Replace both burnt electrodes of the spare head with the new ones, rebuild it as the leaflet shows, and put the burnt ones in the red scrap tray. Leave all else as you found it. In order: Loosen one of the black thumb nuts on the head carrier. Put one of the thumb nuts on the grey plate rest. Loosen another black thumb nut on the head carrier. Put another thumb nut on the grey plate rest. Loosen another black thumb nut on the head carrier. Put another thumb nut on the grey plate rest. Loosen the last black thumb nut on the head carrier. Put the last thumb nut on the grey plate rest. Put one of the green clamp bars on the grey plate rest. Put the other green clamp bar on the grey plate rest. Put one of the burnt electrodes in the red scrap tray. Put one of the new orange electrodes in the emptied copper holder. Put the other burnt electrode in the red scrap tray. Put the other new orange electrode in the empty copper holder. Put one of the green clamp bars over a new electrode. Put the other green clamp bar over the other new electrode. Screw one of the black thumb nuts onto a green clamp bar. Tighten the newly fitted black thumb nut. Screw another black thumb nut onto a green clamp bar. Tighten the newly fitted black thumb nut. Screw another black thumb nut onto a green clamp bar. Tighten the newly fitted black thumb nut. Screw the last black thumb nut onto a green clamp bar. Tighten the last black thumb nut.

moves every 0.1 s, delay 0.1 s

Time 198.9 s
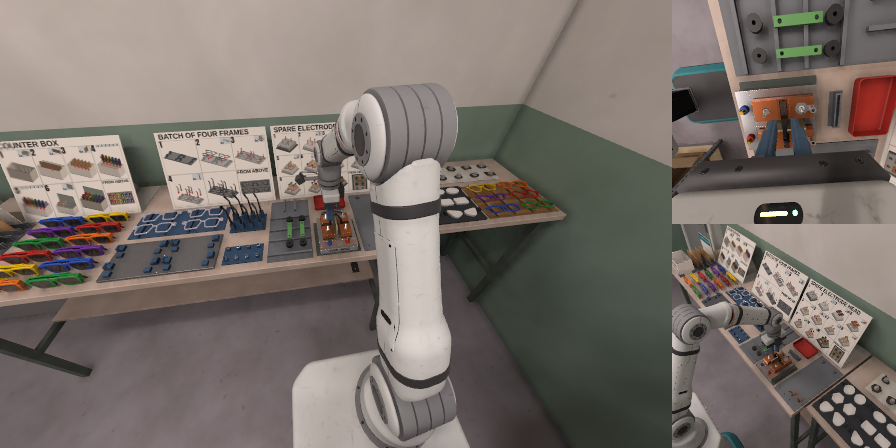C545 R498634391500600500486500599019e520528314

R500512500
hold
hold
hold
hold
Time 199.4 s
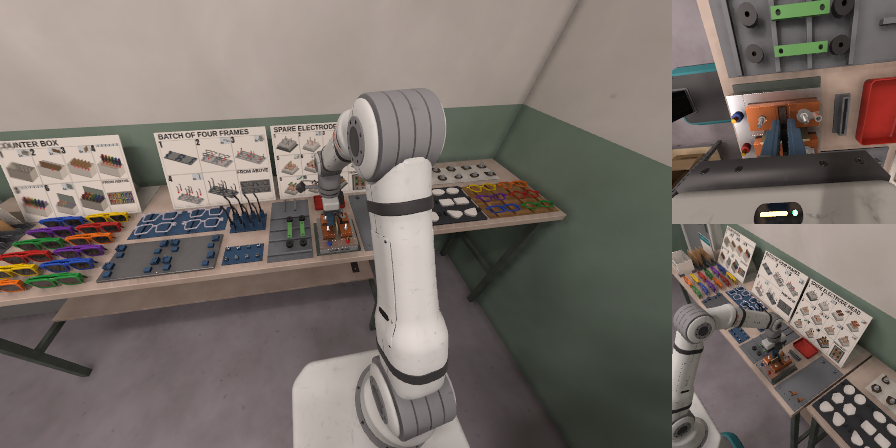C545 R498640391500600500486500599010e519530317

hold
R500500500500500500504
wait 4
R500496499
R500492499
R500485499
R500480501
R498476510
